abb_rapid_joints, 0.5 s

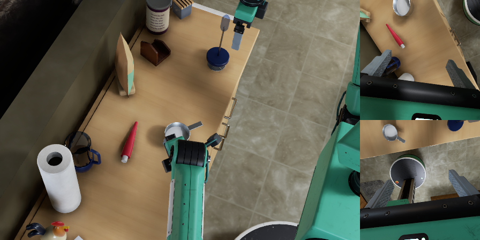R joints -16 142 44 94 -39 99 -143, 477 -280 452, 0 0 -100, 0 -100 0, 110. L joints 125 40 -102 115 -68 69 -62, 517 84 273, 22 -31 -93, -67 64 -37, 110. Torso joints 581. Camera 357 703 1542, 13 -50 -85, -93 -37 7
T_ROB_R: MoveAbsJ [-16.0,141.9,43.9,94.0,-38.8,99.0,-143.5], vmax, fine, tool0;
T_ROB_R: g_MoveTo 110.0;
T_ROB_L: MoveAbsJ [124.8,40.2,-101.6,114.5,-68.5,68.6,-61.6], vmax, fine, tool0;
T_ROB_L: g_MoveTo 110.0;
Set_torso [580.9];

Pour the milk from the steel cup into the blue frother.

T_ROB_L: MoveAbsJ [118.1,37.8,-109.2,125.4,-95.2,45.4,-11.9], vmax, fine, tool0;
